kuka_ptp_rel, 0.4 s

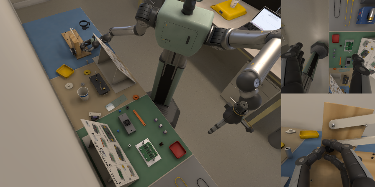R joints -33 10 76 61 -44 39 86, 102 -750 926, 81 -58 -8, -56 -81 20, 22, tips 0 -16 144, 23 -6 141, 0 24 147, -23 -7 141. L joints 144 35 -144 85 -78 43 -96, 559 364 1327, 0 0 -100, 77 -63 0, 126, tips 0 76 145, 23 -74 147, 0 -74 147, -23 -74 147. Torso joints 899. Base. Camera 1077 73 2160, -52 -14 -84, -38 92 8

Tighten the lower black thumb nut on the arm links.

R: PTP_REL {A1 -0.44, A2 0.17, A3 -0.63, A4 -0.04, A5 0.66, A6 0.52, A7 -1.85}
R: GRIP(33.2)
R: SET_thumb({thumb_x 0.0, thumb_y -9.3, thumb_z 0.2})
R: SET_index({index_x 0.0, index_y 13.8, index_z 3.3})
R: SET_middle({middle_x 0.0, middle_y 7.5, middle_z 0.1})
R: SET_ring({ring_x 0.0, ring_y 13.7, ring_z 3.1})
L: PTP_REL {A1 -0.04, A2 -0.01, A3 -0.03, A4 -0.06, A5 0.01, A6 0.02, A7 -0.05}
